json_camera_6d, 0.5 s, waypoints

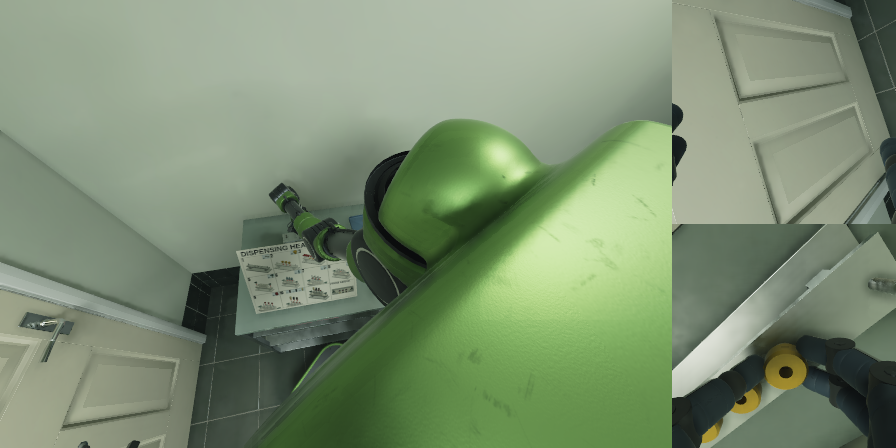R -157 37 1052, -4 57 82, -93 -32 19, 20, tips 0 -20 145, 12 17 147, -12 18 146. L -571 598 569, -65 18 74, 65 63 42, 126, tips 0 75 145, 12 -74 147, -12 -74 147. Base. Head -52 55. Camera 960, 0 -57 -82
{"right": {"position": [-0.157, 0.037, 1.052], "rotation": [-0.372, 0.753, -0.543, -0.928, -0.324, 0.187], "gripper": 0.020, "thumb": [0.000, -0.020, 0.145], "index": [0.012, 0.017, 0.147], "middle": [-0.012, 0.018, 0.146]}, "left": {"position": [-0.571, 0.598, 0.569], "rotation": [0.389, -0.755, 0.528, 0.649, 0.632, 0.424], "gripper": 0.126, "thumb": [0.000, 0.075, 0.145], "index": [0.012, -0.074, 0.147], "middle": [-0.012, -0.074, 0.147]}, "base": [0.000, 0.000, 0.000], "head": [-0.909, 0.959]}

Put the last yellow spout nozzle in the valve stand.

{"right": {"position": [-0.157, 0.038, 1.054], "rotation": [-0.366, 0.756, -0.542, -0.930, -0.318, 0.184], "gripper": 0.005, "thumb": [0.000, -0.008, 0.141], "index": [0.012, 0.006, 0.143], "middle": [-0.012, 0.009, 0.143]}, "left": {"position": [-0.570, 0.597, 0.568], "rotation": [0.393, -0.753, 0.527, 0.651, 0.633, 0.420], "gripper": 0.126, "thumb": [0.000, 0.075, 0.145], "index": [0.012, -0.074, 0.147], "middle": [-0.012, -0.074, 0.147]}, "base": [0.000, 0.000, 0.001], "head": [-0.907, 0.959]}
